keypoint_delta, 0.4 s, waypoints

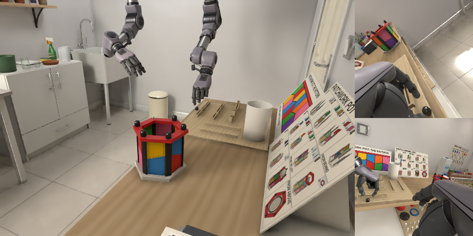R -189 243 1145, 46 89 -1, 44 -24 -87, 96, tips 15 -12 123, 26 105 124, 5 106 125, -16 106 122, -40 102 103. L 109 371 1088, 0 100 0, 39 0 92, 14, tips 14 -26 124, 22 -67 126, 5 -43 74, -11 -40 66, -27 -38 59. Base. Camera 426, 1 39 92, 100 -2 0

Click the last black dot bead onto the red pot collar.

Rt500500500i500500500m500500500r500500500 L500529499503501505500501496t500500500i500500500m500500500r500500500l500500500 B500500500
